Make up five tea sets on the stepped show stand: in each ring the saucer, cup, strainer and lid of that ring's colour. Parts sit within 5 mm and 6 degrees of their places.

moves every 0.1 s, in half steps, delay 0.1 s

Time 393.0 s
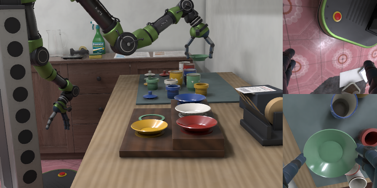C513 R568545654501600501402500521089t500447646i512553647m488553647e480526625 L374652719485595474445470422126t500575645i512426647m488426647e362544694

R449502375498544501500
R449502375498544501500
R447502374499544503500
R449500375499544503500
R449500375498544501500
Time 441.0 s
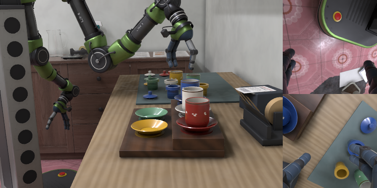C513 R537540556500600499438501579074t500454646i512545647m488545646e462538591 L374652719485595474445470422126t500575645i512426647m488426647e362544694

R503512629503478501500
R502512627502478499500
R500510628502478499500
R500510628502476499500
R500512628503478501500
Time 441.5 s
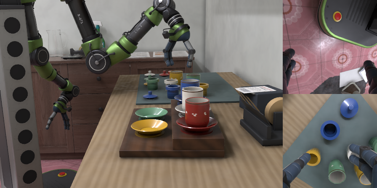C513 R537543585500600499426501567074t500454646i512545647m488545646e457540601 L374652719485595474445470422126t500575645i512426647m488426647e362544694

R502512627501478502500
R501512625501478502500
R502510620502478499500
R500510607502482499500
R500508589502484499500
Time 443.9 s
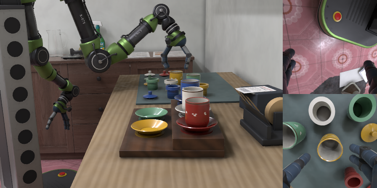C513 R539553625500600500411500546074t500454646i512545647m488545646e453541610 L374652720485595474445470422126t500575645i512426647m488426647e362544694

R499532498
R499516498
hold
hold
hold
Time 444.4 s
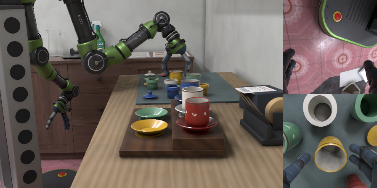C513 R539560625500600500411500546074t500454646i512545647m488545646e450542609 L374652719485595474445470422126t500575645i512426647m488426647e362544694

Rt500504500i500496500m500496500
Rt500511500i500488500m500488500
Rt500511500i500488500m500488500
Rt500511500i500489500m500489500
Rt500504499i500497500m500497500
Rt500508498i500494499m500494499
Rt500514496i500490498m500490498
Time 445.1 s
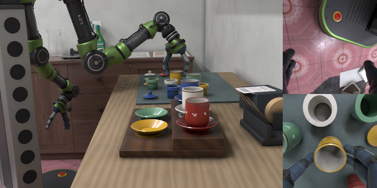C513 R539560625500600500411500546053t500465646i512534647m488534647e449542609 L374652720485595474445470422126t500575645i512426647m488426647e362544694

Rt500514497i500489498m500489498
R498496501t500516496i500486497m500487497
R498476501t500515497
R499452498
R498422494
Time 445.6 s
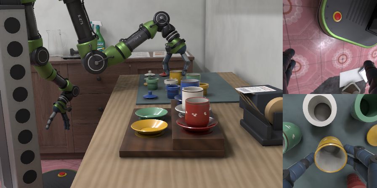C513 R539559625500600500411500547050t500467645i512534647m488533646e450542609 L374652720485595474445470422126t500575645i512426647m488426647e362544694

R496404483498504501500
R488406455498512501500
R481420419498518501500
R474446392501524502500
R471468377501528502500
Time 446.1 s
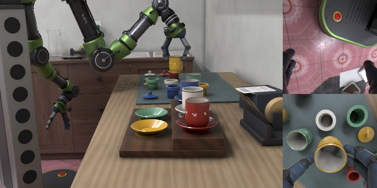C513 R537541618500600499414501552050t500466645i512534647m488533646e458540610 L374652720485595474445470422126t500575645i512426647m488426647e362544694

R470486371500530500500
R469496369498530501500
R469502369498530501500
R470506371498530501500
R470508371497530499500
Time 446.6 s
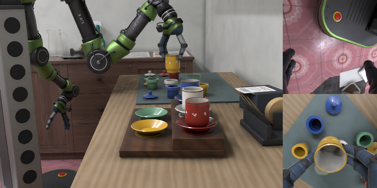C513 R531537590500600500428499569050t500466645i512534647m488533646e456540602 L374652719485595474445470422126t500575645i512426647m488426647e362544694

R468508372497530499500
R467506370497530499500
R469506369500532500500
R469506369500532500500
R470508371497530499500
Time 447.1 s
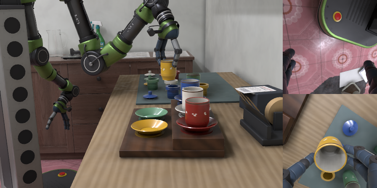C513 R525539561500600500446500584050t500466645i512534647m488533646e454541594 L374652719485595474445470422126t500575645i512426647m488426647e362544694

R470508371497530499500
R470506371497530499500
R469506369498530501500
R469506369498530501500
R470506371497530499500
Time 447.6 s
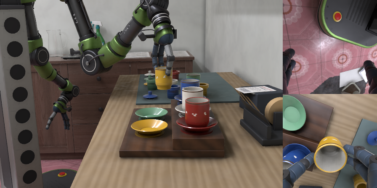C513 R519541532500600500467500594050t500466645i512534647m488533646e456539585 L374652719485595474445470422126t500575645i512426647m488426647e362544694

R470506371499530498500
R470506371499530498500
R469506369497530499500
R470506371497530499500
R468506372497530499500
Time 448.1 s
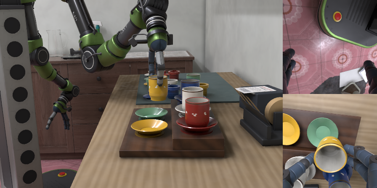C513 R512543503500600501490499600050t500466645i512533647m488533646e459534571 L374652719485595474445470422126t500575645i512426647m488426647e362544694

R470506375497530499500
R472504381497528499500
R476504400500524500500
R480502421500518500500
R489500452497512499500
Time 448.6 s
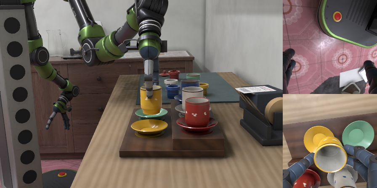C513 R506545476500600501512500599050t500466645i512533647m488533646e462525556 L374652719485595474445470422126t500575645i512426647m488426647e362544694

hold
hold
hold
hold
hold
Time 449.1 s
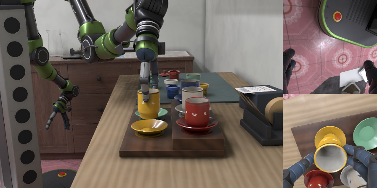C513 R505545469500600500517501598050t500466645i512533647m488533646e463523553 L374652719485595474445470422126t500575645i512426647m488426647e362544694

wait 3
R498520504502500499500
R498542504
R497550502
R498540501
R498528501
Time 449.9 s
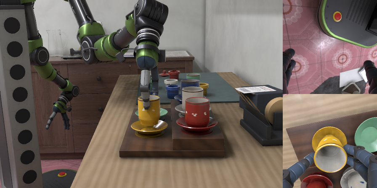C513 R505551470500600500517500599050t500466645i512533647m488533646e462524554 L374652719485595474445470422126t500575645i512426647m488426647e362544694

R498516501
R498506501
hold
hold
R498500501t500511498i500490498m500490498
Rt500504500i500496500m500497500
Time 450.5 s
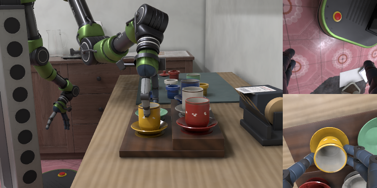C513 R505555470500600500517500598050t500466645i512533646m488533646e461525555 L374652719485595474445470422126t500575645i512426647m488426647e362544694

Rt500499500i500501500m500501500
Rt500498500i500502500m500502500
Rt500497500i500504500m500503500
Rt500497500i500504500m500504500
Rt500490500i500509500m500510500
Ri500508500
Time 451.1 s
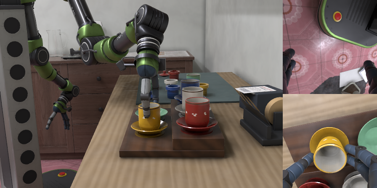C513 R505556470500600500517500599057t500462645i512537647m488536646e461525555 L374652719485595474445470422126t500575645i512426647m488426647e362544694

Rt500494500
hold
R498494501
R498476504500498500500
R501452512
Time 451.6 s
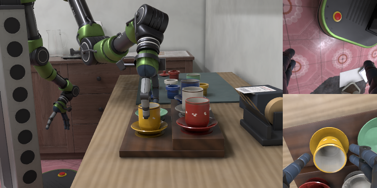C513 R505555470500600500517500599074t500454645i512545647m488545646e461525555 L374652719485595474445470422126t500575645i512426647m488426647e362544694

R510430532500492500500
R518422555500488500500
R529430585500480500500
R536446606500476500500
R542464619500474500500
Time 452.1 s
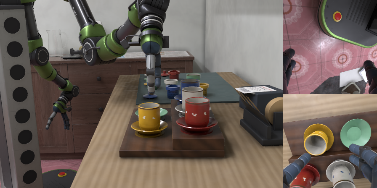C513 R509541481500600499508500600074t500454645i512545647m488545646e463526557 L374652719485595474445470422126t500575645i512426647m488426647e362544694

R544478625503472501500
R544490628503472501500
R545498629503472501500
R545500629502472499500
R545500629502472499500
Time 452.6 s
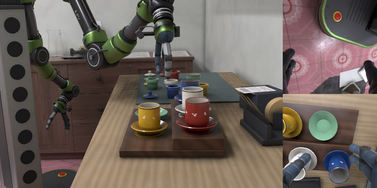C513 R519537509500600500487500599074t500454645i512545647m488545646e464532571 L374652719485595474445470422126t500575645i512426647m488426647e362544694

R544500628500472500500
R544500628501472502500
R545502627503470501500
R546502628502470499500
R544500628502472499500
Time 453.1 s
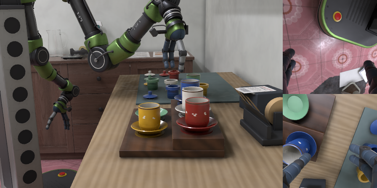C513 R530538538500600500465500594074t500454645i512545647m488545646e464536584 L374652719485595474445470422126t500575645i512426647m488426647e362544694

R544500628502472499500
R544500628502472499500
R545500627502472499500
R545500627502472499500
R545502627502472499500
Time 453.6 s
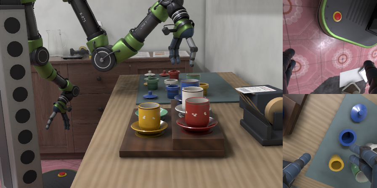C513 R540538567500600499446501584074t500454645i512545647m488545646e465537594 L374652719485595474445470422126t500575645i512426647m488426647e362544694

R545504627502470499500
R545508627502472499500
R542514622502472499500
R538522612501474502500
R529532589501480502500
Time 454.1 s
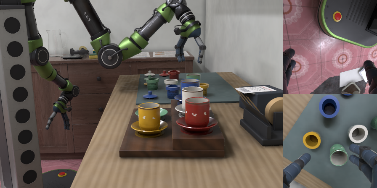C513 R550540592500600500430501572074t500454645i512545647m488545646e468536603 L374652719485595474445470422126t500575645i512426647m488426647e362544694

R521536563502486499500
R509528535
R503514515
hold
hold
